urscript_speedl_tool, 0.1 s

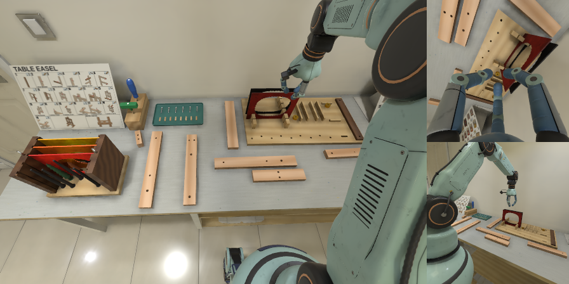R 290 462 519, 0 100 7, -2 -7 100, 23, tips 0 -19 146, 17 10 147, -17 10 146. Base. Camera 742, 0 84 55, 100 0 0

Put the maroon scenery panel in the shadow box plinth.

speedl(in_tool([-0.003, 0.168, 0.096, -0.08, 0.00, -0.02]), a=5)
rq_move(214)
set_thumb([0.000, 0.000, 0.000])
set_index([0.000, 0.000, 0.000])
set_middle([0.000, 0.000, 0.000])
set_base([0.000, 0.000, 0.00])
